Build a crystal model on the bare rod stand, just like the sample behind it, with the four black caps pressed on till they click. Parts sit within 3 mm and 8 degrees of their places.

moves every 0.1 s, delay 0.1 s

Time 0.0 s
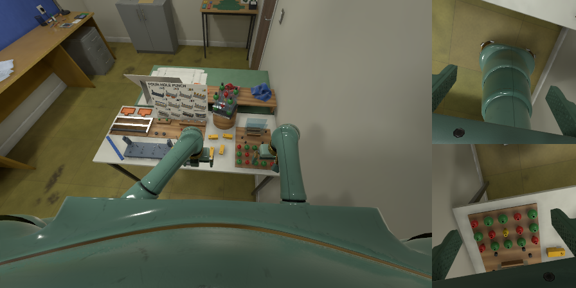C560 R556655315500600500400500504110e556611243 L479659314500600500600500496110e435609257 E502560

hold
B501501502
B505504507
B509507514
B513511521
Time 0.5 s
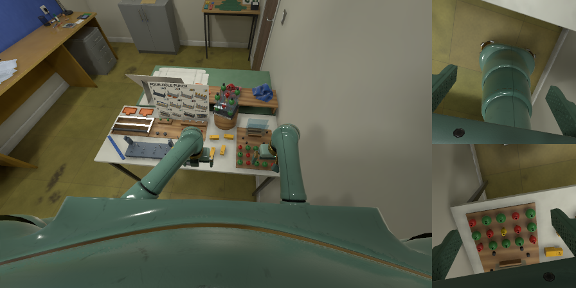C560 R556655315500600500400500504110e555611243 L479659314500600500600500496110e435609258 E502560

B518515528
B522518534
B524520538
B526522542
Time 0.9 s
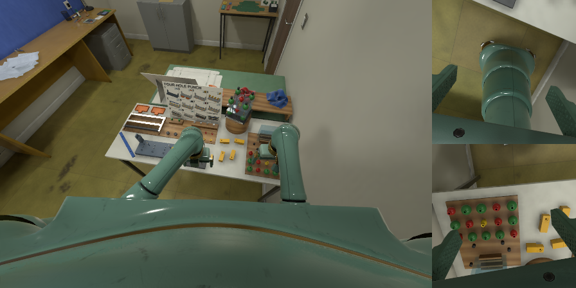C560 R556655315500600500400500504110e557611241 L479659314500600500600500496110e436609257 E502560

B528524546
B530526548
B531526549
B531526548
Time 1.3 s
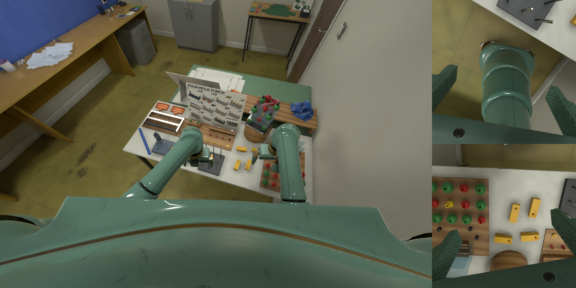C560 R556655315500600500400500504110e557611240 L479659314500600500600500496110e436609257 E502560

B529525547
B528524545
R500499498 B526522541
B523519536
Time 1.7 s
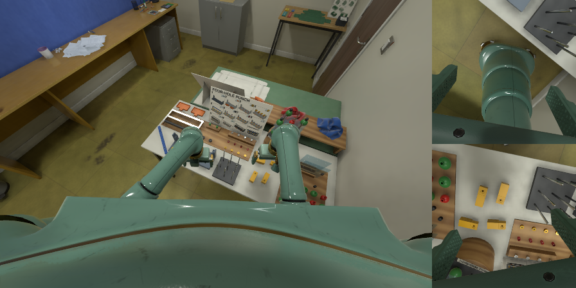C560 R556655315500600500400500504110e557611241 L479659314500600500600500496110e436609256 E502560

B519516531
B516513524
B512510518
B507506511
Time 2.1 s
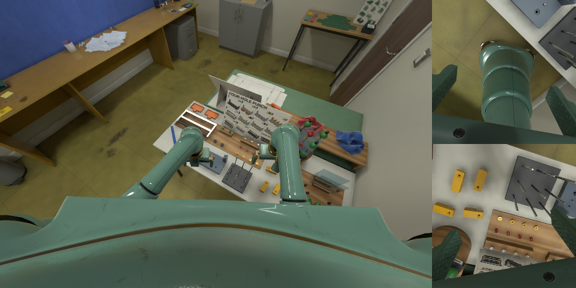C560 R556655314500600500400500504110e556611242 L479659314500600500600500496110e436609256 E502560

hold
hold
hold
hold
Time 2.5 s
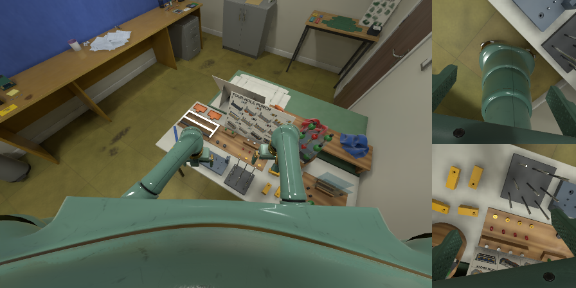C560 R556655315500600500400500504110e556611243 L479659314500600500600500496110e435609257 E502560

hold
R509494492503496500490 L488500490
R520488483507492500476 L476499477
R529484474510488501500 L467500467
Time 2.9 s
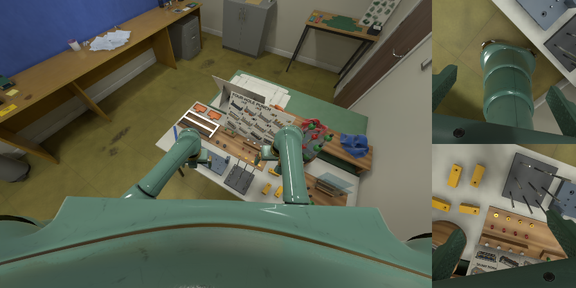C560 R559653312500600503400500500087e557611240 L476659311500600500600500496110e434609254 E502560

R534482470511486501488 L463501462
R536482469512485502500 L460502461
R535484471512485503490 L459503462
R535485471512484503500 L458504463
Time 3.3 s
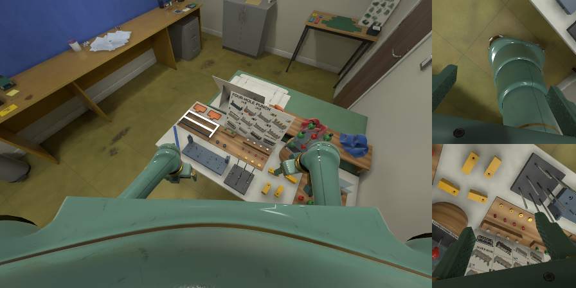C560 R573646300496598520402500480064e571610222 L460659296500600500600500496110e418609240 E502560

R534486470511484503493 L458505462
R533488470511485504500e523473452 L459505462
R533490469511485505494e514473455 L459506462
R534492469511485506500e510473460 L458507462
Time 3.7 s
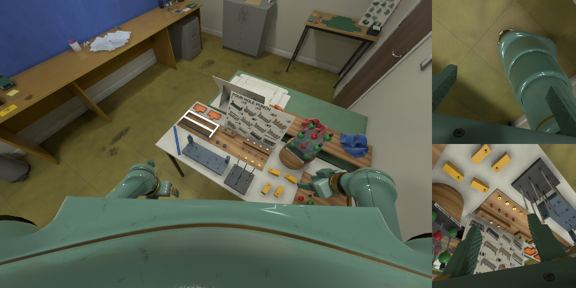C560 R588641287484593534409500458051e585600201 L442661280500600500600500496110e400600225 E502560

R533494469511485506496e508475468 L458508463
R533496469510485507500e508478475 L459508464
R534497469509485507500e510481483 L462509465
R534498469509485508500e512484490 L470507472
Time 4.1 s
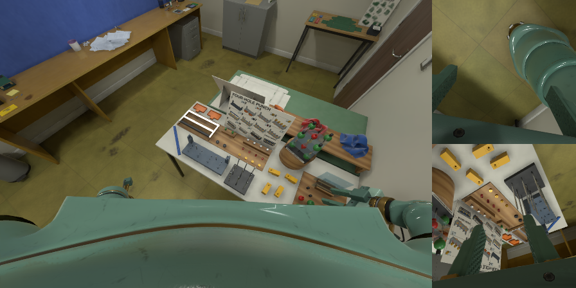C560 R602638274467585542421500438047e589589186 L424665264500600500600500496110e384584213 E502560

R532499470509486508500 L480505481
R525500477507489506500 L490502491
R516501484504492504503
R508500492502496502500
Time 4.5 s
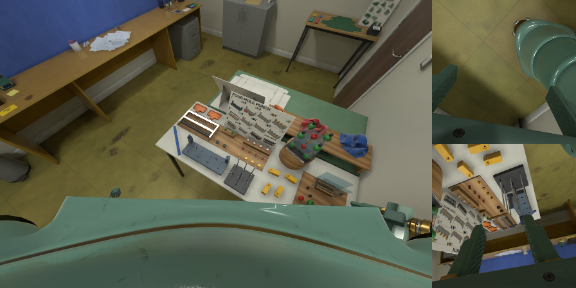C560 R614638262451575544434500425047e595584184 L416667257500600500600500496110e378574209 E502560

R502500497
R499500500500500500495
R499500500
hold
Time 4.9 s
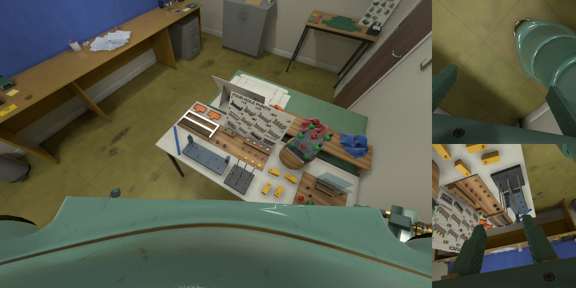C560 R615638261449574544435501424045e596583184 L416667257500600500600500496110e378574209 E502560

hold
R500501500 L500501500
R500503500e504500499 L499503500e498502502
R500507500e506501498 L499507500e497506503
R499511500e506505498 L500511500e498510502
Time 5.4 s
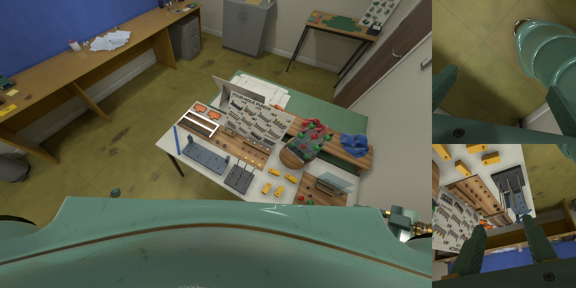C560 R615638261449574544435501424045e597582183 L416667257500600500600500496110e378573209 E502560

R500514500e505509498 L500514500e499514501
R500518500e505513499 L500518500e499518501
R500522500e505515499 L500522500e500521501
R500525500e504518500 L500525500e501523501
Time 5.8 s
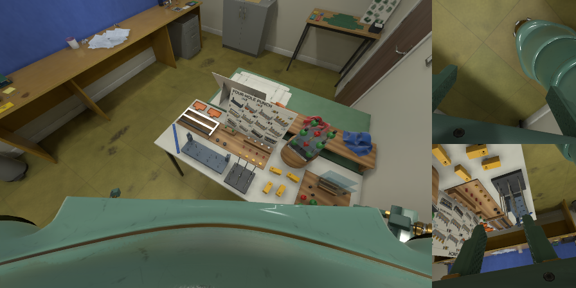C560 R615638261449574544435500424045e599578182 L416667257500600500600500496110e377572210 E502560

R500524500e503519501 L500525500e501523501
R500523500e502519501 L500523500e501522500
R500521500e502518500 L500521500e500520500
R500520500e503517500 L500520500e499519501
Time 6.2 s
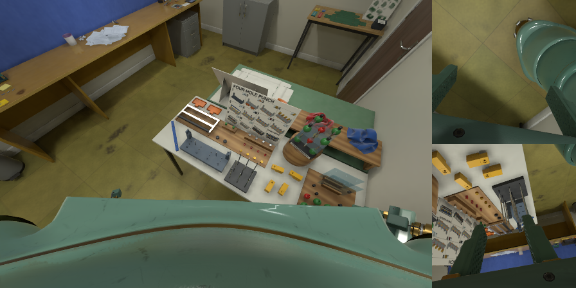C560 R615639260449574544435500424045e600577182 L416668257500600500600500496110e378573210 E502560

R500519500e503517500 L500519500e499519501
R500520500e502518500 L500519500e499519501
R500519500e502518500 L500519500e499519501
R500520500e502518500 L500520500e500520501
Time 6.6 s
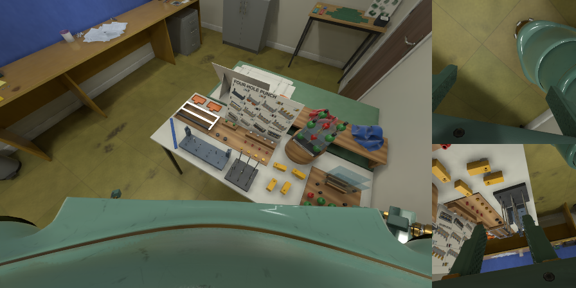C560 R615639260449574544435500424045e601576182 L416668256500600500600500496110e377573210 E502560

R500520500e502518500 L500520500e500520500
R500521500499500500500e501519501 L500521500e500521501
R500521500e501519501 L500521500e500520501
R500520500e501518500 L500520500e500519501
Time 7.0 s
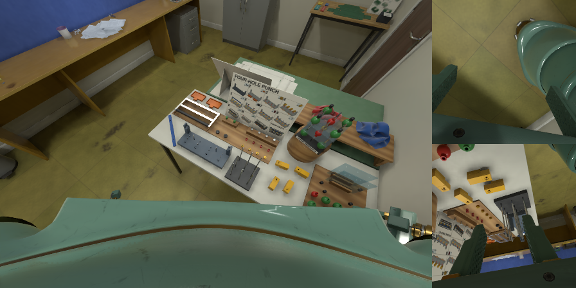C560 R615639259449574543435500424045e602575181 L416668256500600500600500496110e377572209 E502560

R500519500e501518500 L500519500e499519501
R500521500e501519500 L500521499e500520501
R500521500e501519500 L500521499e500520501
R500521499e501519500 L500521500e500520501
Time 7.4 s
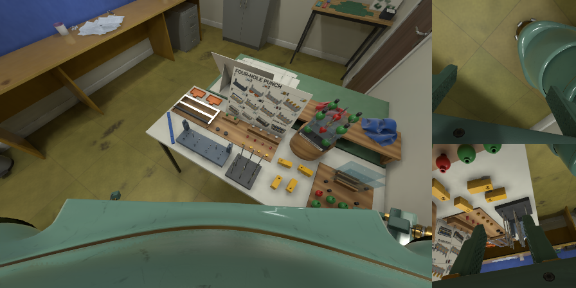C560 R615639259449574543435500424045e602574181 L416668255500600500600500496110e377572209 E502560

R500520500e501518500 L500520500e499520502
R500521500e501519501 L500521500e499520502
R500521500e500519501 L500521500e500520501
R500521500e500519501 L500521500e500520501
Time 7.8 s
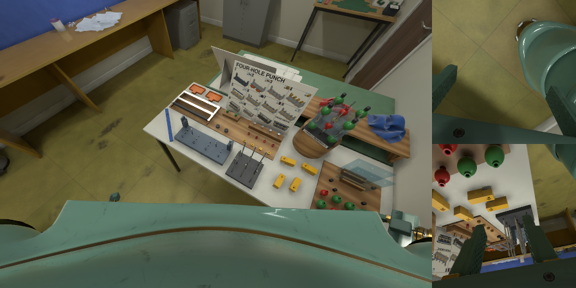C560 R615639257449575543435500424045e602573179 L416668253500600500600500496110e377571208 E502560

R500520500e500518501 L500520500e500520501
R500521500e500519501 L500521500e500520502
R500520500e500518501 L500520500e500519502
R500520500e500518501 L500521500e500519502
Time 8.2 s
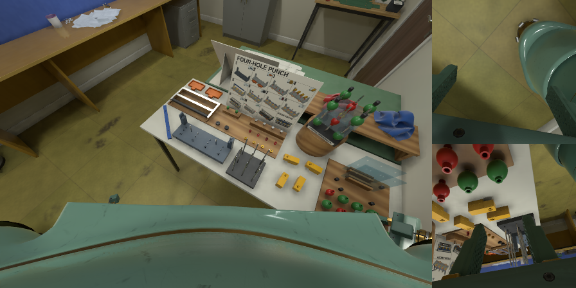C560 R615639256449575543435500424045e602572178 L416668252500600500600500496110e377571207 E502560

R500519500e500517501 L500520500e500519501
R500521500e500518502 L499521500e500520501
R500522500e500519502 L499521500e500520502
R500520500e500518501 L500520501e500519502
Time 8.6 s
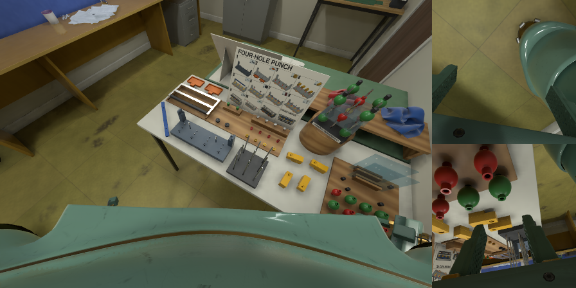C560 R615639254449574543436500424045e602570177 L416668250500600500600500496110e377570206 E502560

R500517500e500516501 L500517501e499517502
R500513500e500513500 L500513500e498513502
R499509500e501508500 L500509500e499509501
R500505500 L500505500e501506500
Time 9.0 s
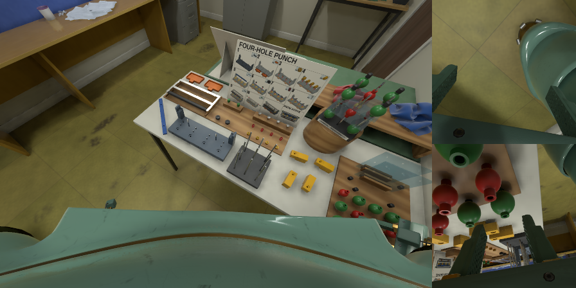C560 R615637251449575543435500424045e602569175 L416666248500600500600500496110e376569204 E502560

hold
R500501500
hold
hold
hold
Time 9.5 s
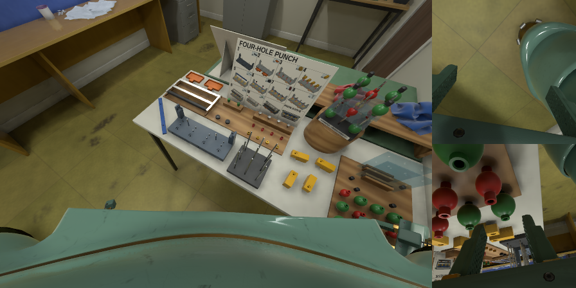C560 R615637251449574543435500424045e602569174 L416666247500600500600500496110e376569204 E502560

E495499
E474494
E442487
E410480
E388476
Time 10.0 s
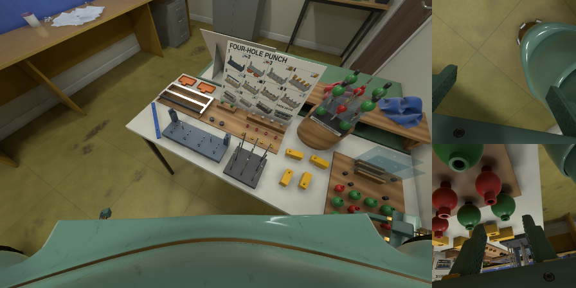C559 R612638261445575538443500418045e607569184 L415666239500600500600500505110e379569192 E497559

E384475
E398478
E428485
hold
